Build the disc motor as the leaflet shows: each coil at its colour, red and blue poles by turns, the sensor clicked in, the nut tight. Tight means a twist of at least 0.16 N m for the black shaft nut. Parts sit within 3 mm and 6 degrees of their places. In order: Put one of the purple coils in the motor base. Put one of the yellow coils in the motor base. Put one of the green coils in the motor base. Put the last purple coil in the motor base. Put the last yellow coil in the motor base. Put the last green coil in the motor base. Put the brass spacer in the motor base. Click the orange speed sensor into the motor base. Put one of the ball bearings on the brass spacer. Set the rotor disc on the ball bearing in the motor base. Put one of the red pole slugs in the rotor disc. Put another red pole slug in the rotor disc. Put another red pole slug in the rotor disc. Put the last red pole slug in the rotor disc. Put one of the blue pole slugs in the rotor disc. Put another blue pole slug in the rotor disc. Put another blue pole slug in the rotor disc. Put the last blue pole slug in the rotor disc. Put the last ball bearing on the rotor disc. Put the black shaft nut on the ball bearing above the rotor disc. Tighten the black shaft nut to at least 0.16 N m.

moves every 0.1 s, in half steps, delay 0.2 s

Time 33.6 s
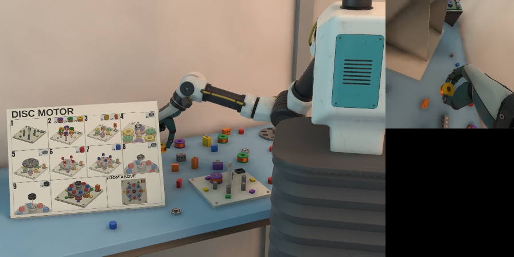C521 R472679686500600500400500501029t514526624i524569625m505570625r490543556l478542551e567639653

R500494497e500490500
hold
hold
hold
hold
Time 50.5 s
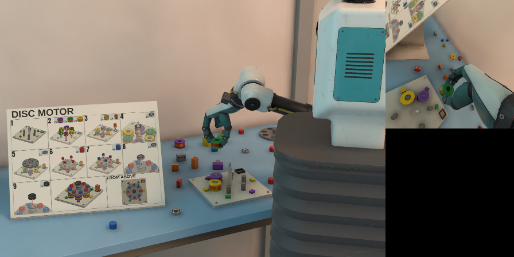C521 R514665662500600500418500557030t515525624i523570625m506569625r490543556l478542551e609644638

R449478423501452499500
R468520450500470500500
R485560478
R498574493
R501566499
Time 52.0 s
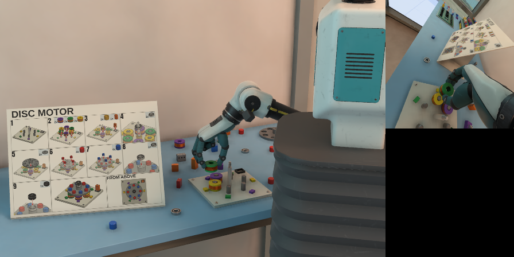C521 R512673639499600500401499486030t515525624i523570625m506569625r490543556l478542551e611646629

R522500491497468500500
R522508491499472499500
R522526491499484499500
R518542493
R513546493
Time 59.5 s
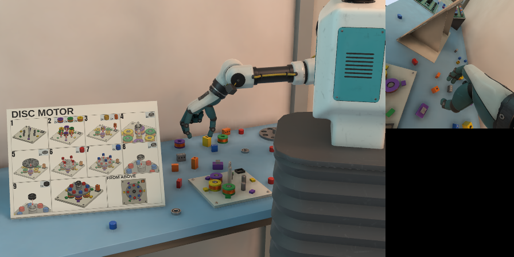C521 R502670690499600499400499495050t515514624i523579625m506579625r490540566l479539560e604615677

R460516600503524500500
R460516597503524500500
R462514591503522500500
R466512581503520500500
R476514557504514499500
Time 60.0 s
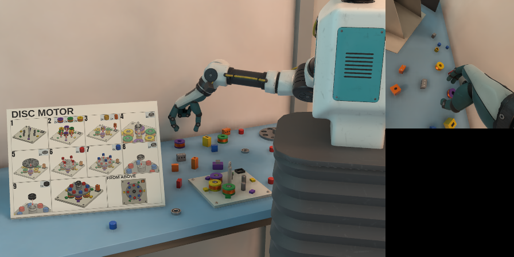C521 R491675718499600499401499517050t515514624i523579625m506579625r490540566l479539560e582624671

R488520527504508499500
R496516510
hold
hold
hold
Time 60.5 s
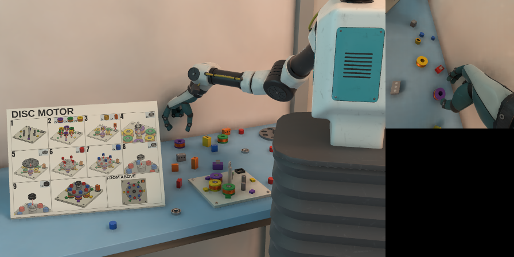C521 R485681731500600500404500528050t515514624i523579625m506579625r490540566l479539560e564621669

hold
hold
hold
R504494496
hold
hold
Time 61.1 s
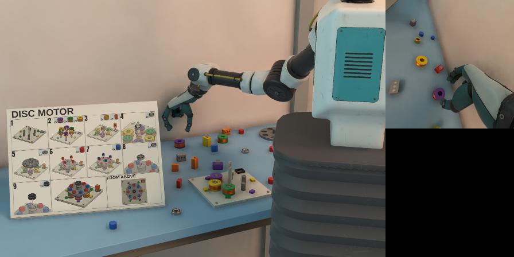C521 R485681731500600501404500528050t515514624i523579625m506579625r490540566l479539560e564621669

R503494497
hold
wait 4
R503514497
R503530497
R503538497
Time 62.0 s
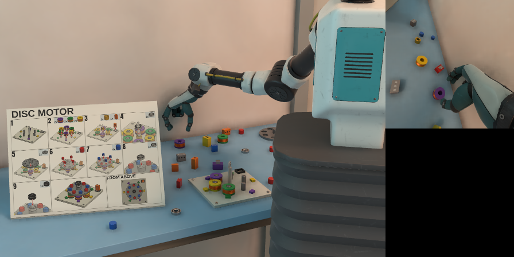C521 R485680731500600501404500528050t515514624i523579625m506579625r490540566l479539560e565621669

R501538499499500501500
R503536497
R501528496
R501512496501500499500
hold
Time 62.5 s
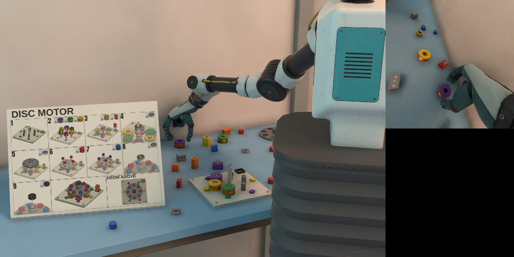C521 R486691731499600499404500528050t515514624i523579625m506579625r490540566l479539560e558620667

hold
Rt500507500i500495500m500495500
Rt500513500i500489500m500488500
Ri500489500
Rt500503500i500499500m500499500
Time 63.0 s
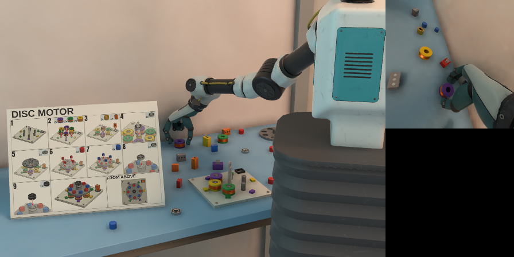C521 R486693731500600500404500528045t515517624i523576625m506577625r490540566l479539560e556619666

Rt500507499i500498500m500499499r500501498l500500498
Rt501513497i499496499m500496498r500500497l501500497
Rt501513497i499494499
Rt501513497i499491498m500492498r500500497l501501497
Rt501513497r500500497
Rm500492498l500500498
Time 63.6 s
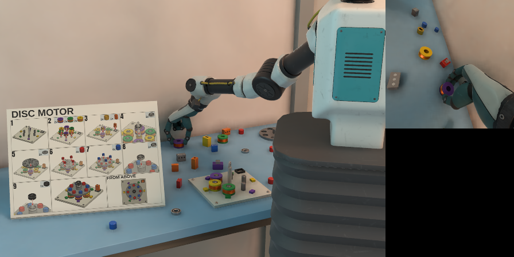C521 R486693731500600500404500528030t515526624i523571625m506571625r490540563l479539557e556619666

Rt501514496i499491498r500500497l500500498
Rt501515496l500500498
Rr500501497l500501498
R504494496l500501498
hold
Rr499501498l500501498
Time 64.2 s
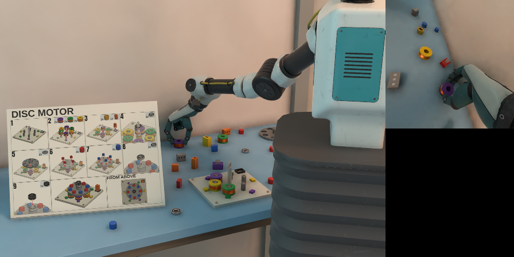C521 R485693731500600500404500528029t515526624i524570625m506570625r491541558l479540553e556619666

hold
hold
R503472497r500502499
R504448496
R506432494
R507428490
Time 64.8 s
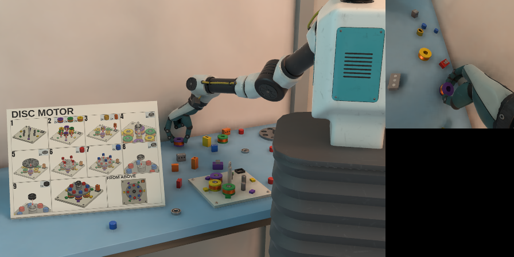C521 R486690732500600500404500528029t515526624i524570625m506570625r490543556l478542551e558620667

R510424481
R516426469499498501500
R526438453499482501500
R533456443500462500500
R538474431499448499500
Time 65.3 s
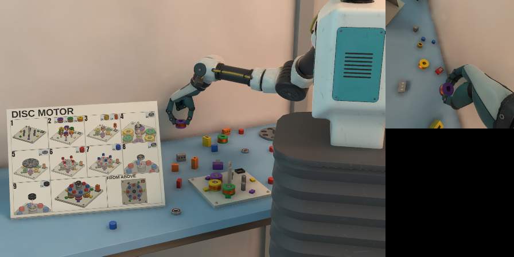C521 R488672727500600500403500526029t515526624i524570625m506570625r490543556l478542551e573622671

R542486421499440499500
R548494410499438501500
R552496403499440501500
R553496401497440500500
R553496401497440500500
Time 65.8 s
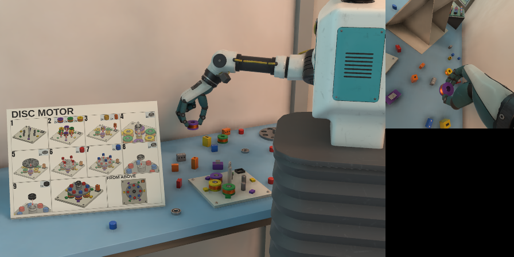C521 R499667706500600501403500476029t515526624i524570625m506570625r490543556l478542551e593614679

R550496401499440499500
R550498401500440500500
R552498400499440501500
R550496404497440500500
R549496408499442499500
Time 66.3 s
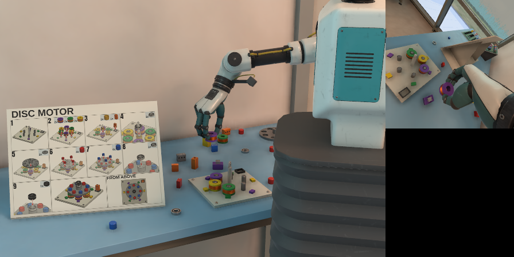C521 R514668680500600501430501429029t515526624i524570625m506570625r490543556l478542551e604599685

R546498414500448500500
R537498427500456500500
R530498440499462499500
R522498454499468501500
R516498463499474501500
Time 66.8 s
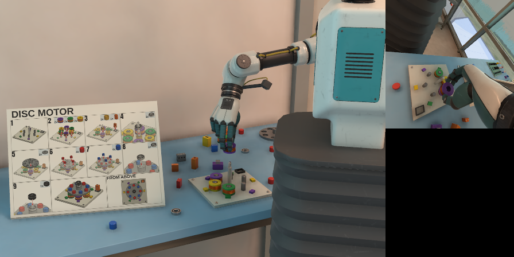C521 R526667658500600501471501404029t515526624i524570625m506570625r490543556l478542551e606598685

R512498470499476499500
R511500474500476497500
R509500479501478499500
R508500480500480500500
R509502479500484500500
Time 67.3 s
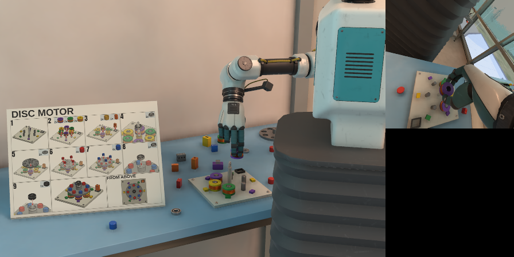C521 R530668649500600500495500400029t515526624i524570625m506570625r490543556l478542551e606609680

R509504476500488500500
R514512469
R516524466
R512540476
R504550487
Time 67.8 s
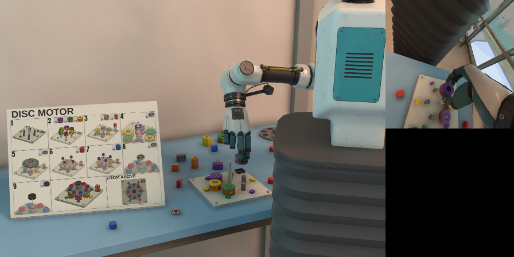C521 R533670643499600500506500400029t515526624i524570625m506570625r490543556l478542551e607618674

R500548494
R499538499
R499520499501498499500
hold
R499498499
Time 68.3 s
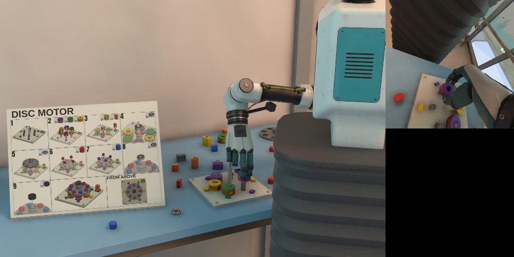C521 R535682641500600500506500400029t515526624i524570625m506570625r490543556l478542551e608630662

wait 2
Rt503515496i499491498
hold
R496500499
R494500500
hold
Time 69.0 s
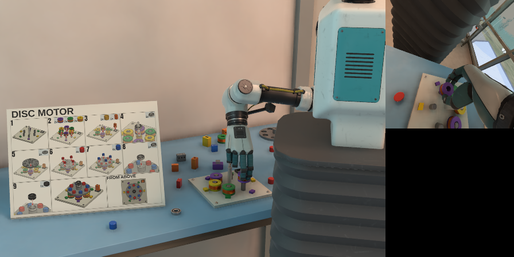C521 R535683641500600500507500400029t516526624i524570625m506569625r490543556l478542551e608632660

hold
Rt500515496
hold
hold
hold
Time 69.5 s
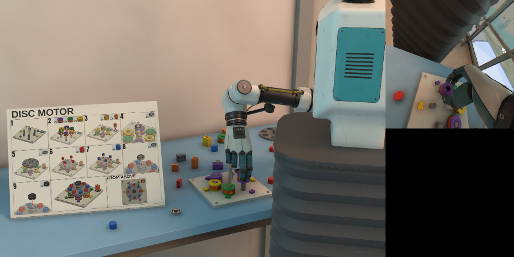C521 R534683641500600500507500400029t516526624i524570625m506569625r490543556l478542551e607632660

hold
R500500497
R500504497
R500506497
R499506499
R499508499
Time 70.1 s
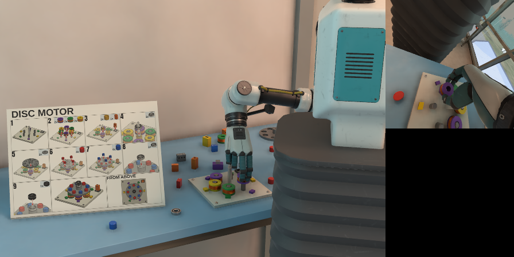C521 R534684641500600500507500400029t516526624i524570625m506569625r490543556l478542551e607633659

R499508499
R499506499
R500506497
R500508497
R499508499
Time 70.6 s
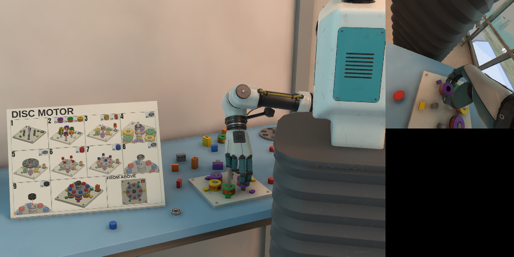C521 R534686641500600500506500400029t516526624i524570625m506569625r490543556l478542551e607634657

R499506499
R499506499
R499508499
R497506497
R500506497
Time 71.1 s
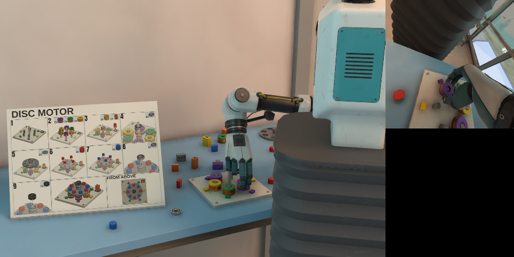C521 R534689641500600500506500400029t516526624i524570625m506569625r490543556l478542551e607636655

R500506497
R499502499
R499498499
R499498499
hold
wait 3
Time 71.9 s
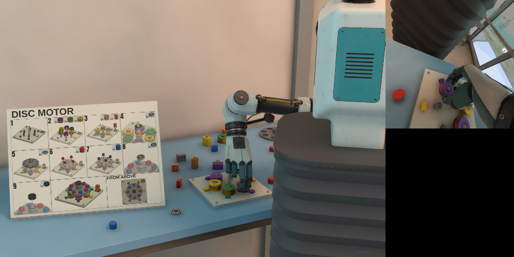C521 R534691641500600500507500400031t515525624i524570625m506570625r490543556l478542551e606637653

Rt501513497i499492498m500494498
Rt500506499i499496499m500497499
Rt500499500i500501500m500501500
Rt500498500i500503500m500503500
Rt500497500i500503500m500503500
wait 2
Rt500498500m500501500r500498504l500499504
Rt500498500l500499503
Rr500498507l501498506
Ri500501500l500500503
Rr500500503l500500503
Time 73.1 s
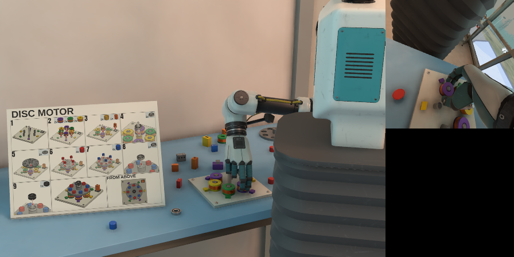C521 R534691641500600500507500400038t515521624i524573625m506573625r490541559l478541554e606637653

R499496499r500500502l500500502
Rr500500502
hold
Rr500500502l500500501
hold
Rr500499501
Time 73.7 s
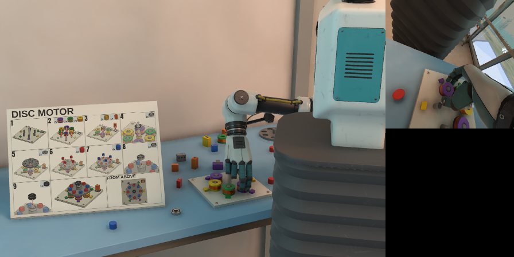C521 R534690641500600500507500400039t515520624i524574625m506574625r490541565l478540558e606637653

R500490497l501499501
R500480497
R499472499
R499468499t500497500i500503500m500503500
R499460499t500494500i500505500m500506500
R497448500
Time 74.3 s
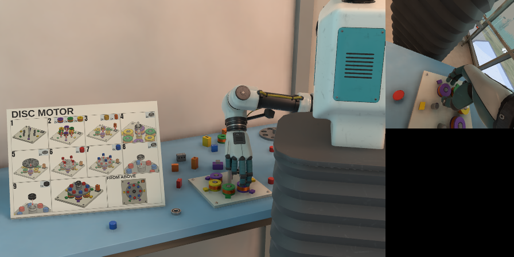C521 R534686641500600500506500400039t515520624i524574625m506574625r490540566l479539560e607635656

R490442507
R483442512
R474450519500506500500
R465460528500512500500
R464472532499524501500
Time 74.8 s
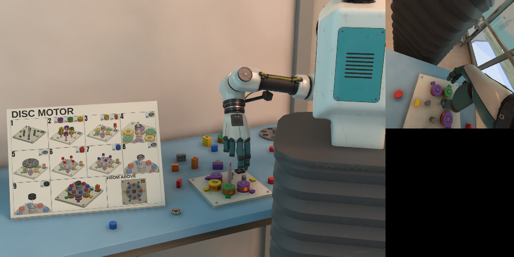C521 R532673643500600500506500400050t515514624i524579625m506579625r490540566l479539560e606626667

R464484532499536501500
R462496533500540500500
R457502536500540500500
R447504546500540500500
R439506555500542500500
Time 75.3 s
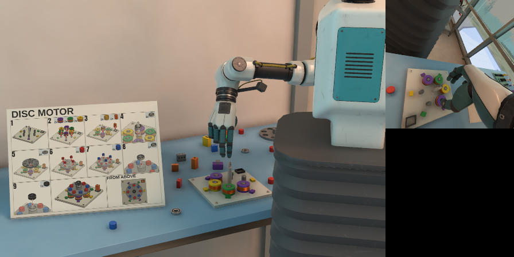C521 R522668652500600500478500402050t515514624i524579625m506579625r490540566l479539560e603617676

R428508564501548501500
R422510567501552501500
R419510570501554501500
R421510571501554501500
R419510572501556501500
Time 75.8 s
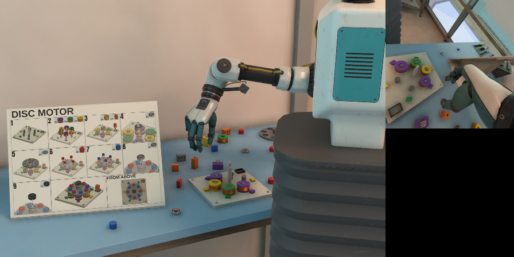C521 R504671669500600499439499421050t515514624i524579625m506579625r490540566l479539560e595622673

R419510572503556500500
R419510572503556500500
R421510571501556501500
R421510571501554501500
R419510572503554500500
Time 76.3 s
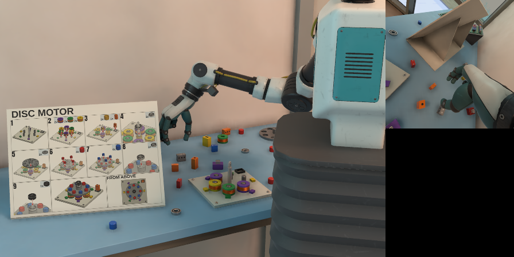C521 R482674689500600499408500462050t515514624i524579625m506579625r490540566l479539560e576629665

R428508564503550500500
R436506558504546501500
R457510539504532501500
R478516517503516500500
R494514503503506500500
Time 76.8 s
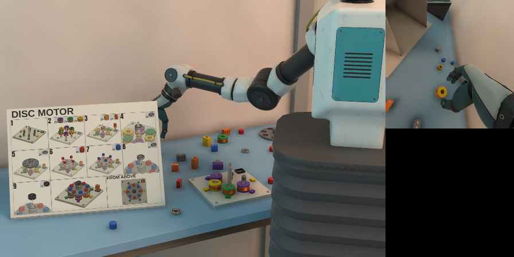C521 R463678707500600499400500507050t515514624i524579625m506579625r490540566l479539560e551624658

hold
hold
hold
hold
hold
hold
